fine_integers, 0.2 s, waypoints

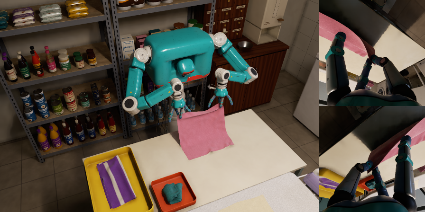R 348 -142 197, 19 3 -98, 95 23 20, 0, tips 0 -6 125, 81 0 120, 0 7 128, -76 0 122. L 350 148 194, 20 -4 -98, -95 25 -20, 0, tips 0 5 125, 75 0 122, 0 -6 128, -75 0 122. Base. Camera 1444 -677 1307, -72 26 -64, 36 93 -2
34755,-14164,19701,18625,23527,2230,0,0,-569,12516,8123,0,11988,0,711,12814,-7586,0,12175,34954,14805,19409,-18282,23802,-2299,0,0,525,12495,7523,0,12174,0,-622,12778,-7513,0,12181,0,0,0

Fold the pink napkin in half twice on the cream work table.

34919,-14246,19062,19095,23941,2736,0,0,774,11755,8408,0,11738,0,-1399,11732,-7555,0,12189,35256,14923,18800,-18807,24272,-2831,0,0,-634,11832,7557,0,12161,0,1379,11735,-7551,0,12187,0,-1,0
